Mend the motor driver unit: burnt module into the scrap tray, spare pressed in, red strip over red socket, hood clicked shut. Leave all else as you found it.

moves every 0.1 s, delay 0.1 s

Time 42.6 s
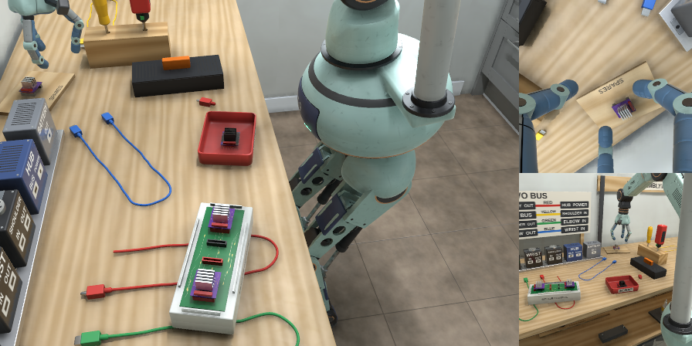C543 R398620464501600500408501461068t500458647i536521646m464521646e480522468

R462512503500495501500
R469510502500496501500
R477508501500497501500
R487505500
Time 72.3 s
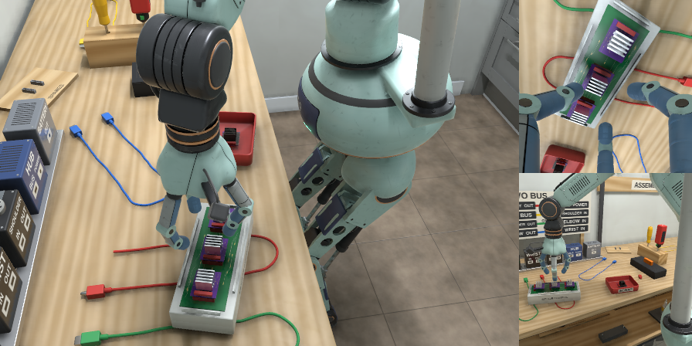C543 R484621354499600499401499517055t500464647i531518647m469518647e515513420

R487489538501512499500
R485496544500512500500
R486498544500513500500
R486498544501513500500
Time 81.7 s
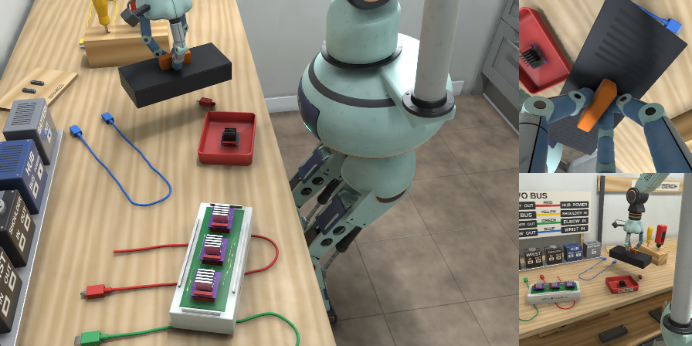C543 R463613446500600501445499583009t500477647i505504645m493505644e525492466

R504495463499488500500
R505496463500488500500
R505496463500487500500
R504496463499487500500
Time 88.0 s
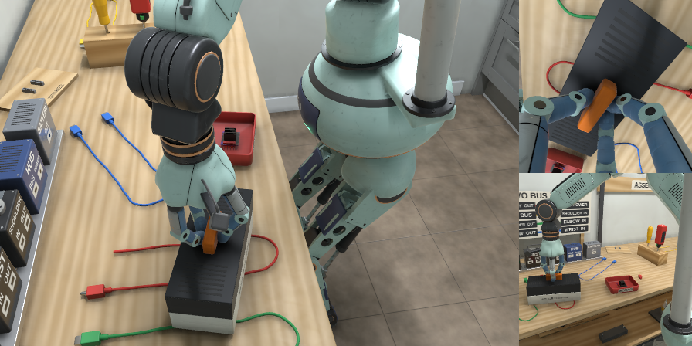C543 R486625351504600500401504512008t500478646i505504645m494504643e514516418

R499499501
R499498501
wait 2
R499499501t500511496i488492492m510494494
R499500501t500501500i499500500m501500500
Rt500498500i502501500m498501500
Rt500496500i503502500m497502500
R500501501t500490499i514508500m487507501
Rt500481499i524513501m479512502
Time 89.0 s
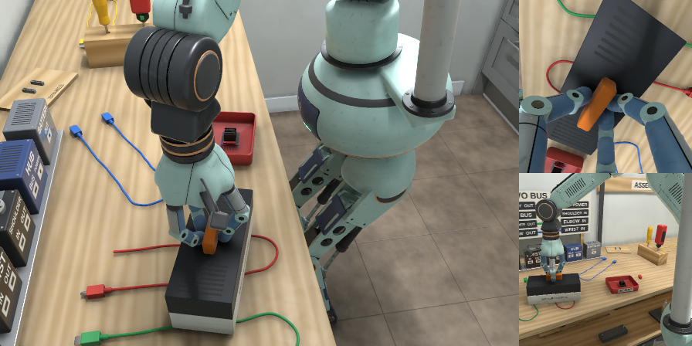C543 R486625351504600500401504512013t500474647i507505646m492505644e514516418

Rt500482499i527514500m481511502
Rt500494500i524513500m487507501
Rt500505501i519510500m493503501
Rt500508501
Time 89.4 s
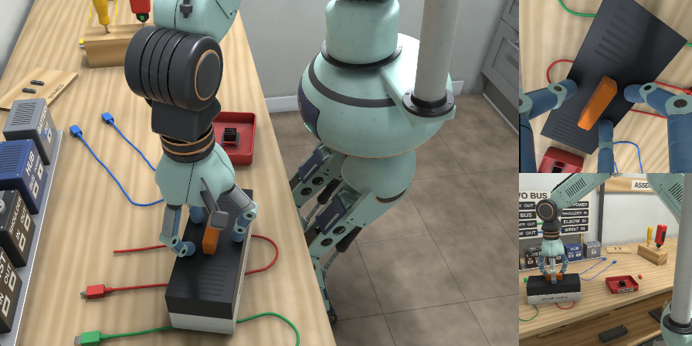C543 R486624352504600500401504512058t500456646i530518645m472517646e514515418

hold
Ri504501501m498501500
R500500500t500492499i508504500m490505500
R500493500t500480500i519510499m477513500
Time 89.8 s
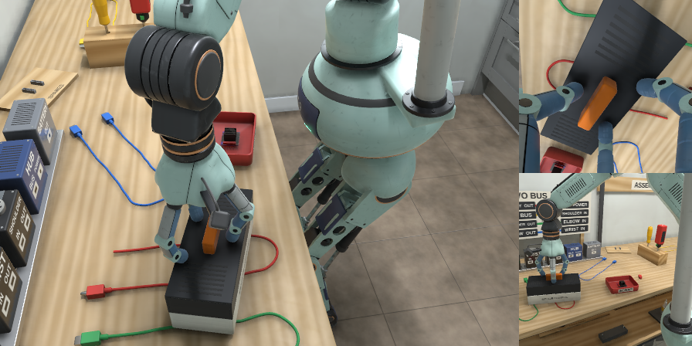C543 R486624351504600500401504512061t500464647i540523645m470517646e514515418

R500485500t500469500i529516497m464521497
R500477499t500465500i525515500m466520498
R500471500t500475500i515510501m478513499
R500467503i505504502
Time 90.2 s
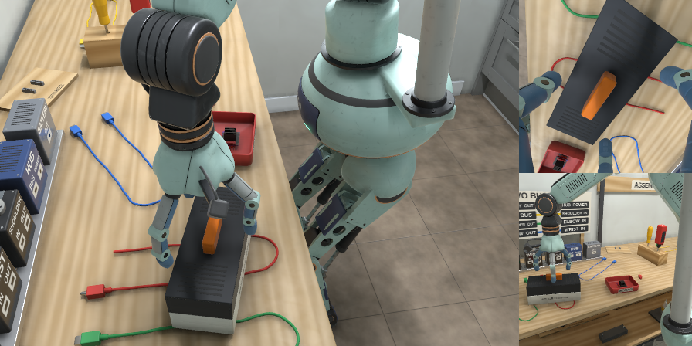C543 R486619351504600500401504512127t500433648i566537644m438536646e515513420

R499468506t500493499m499501501
R499471513500501500500i499499501m501499501
R498475521500502501500t500499500
R498480527500502501500
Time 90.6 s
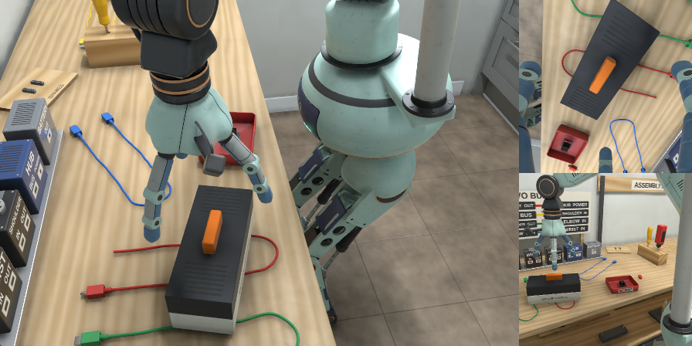C543 R485605354504600499401504513142t500417646i572541646m428541646e518508426

R498486529501502501500t500501500
R499489530501502501500
R499490531501502501500
R499490529501502501500
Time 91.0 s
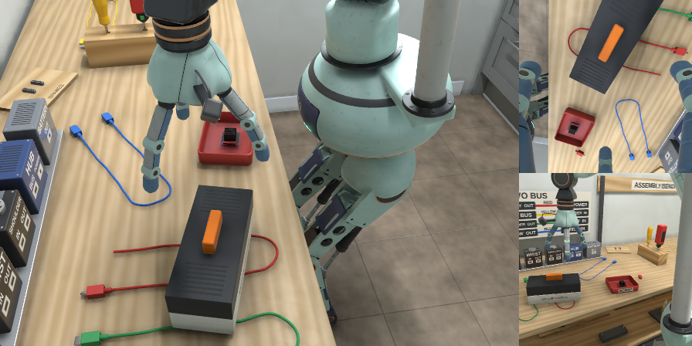C543 R485598367502600499401502516142t500418647i571541646m429541647e521501437

R499491526500502501500
R499492521500502501500
R499494515
R499497508
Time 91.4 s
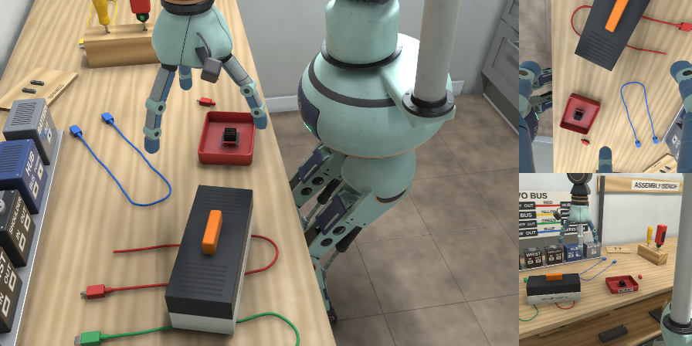C543 R484594378500600499402500519142t500418646i571541646m429541647e524496447

R499499502501500500500
hold
hold
hold
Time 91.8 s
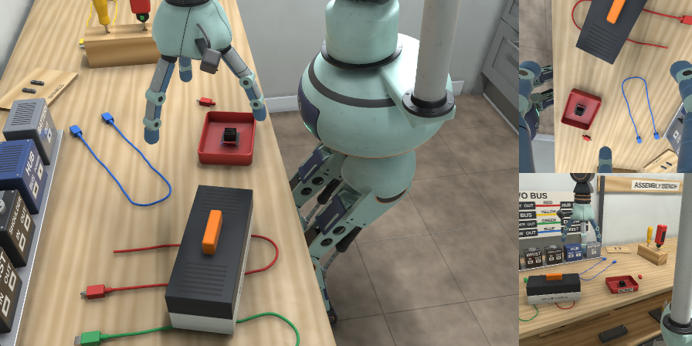C543 R484593380500600500402500519142t500418646i571541646m429541647e525495448

hold
hold
hold
hold
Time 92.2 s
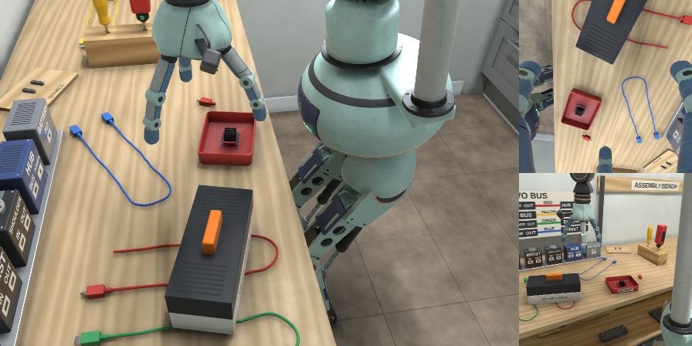C543 R484593380500600500402500519142t500418646i571541646m429541647e525495448

hold
hold
hold
hold
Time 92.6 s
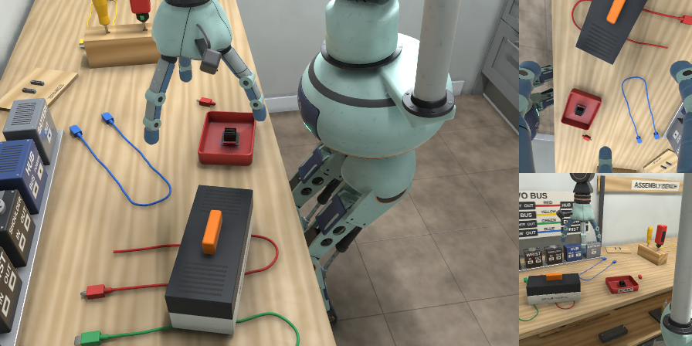C543 R484593380500600500402500519142t500418646i571541646m429541647e525495448

done
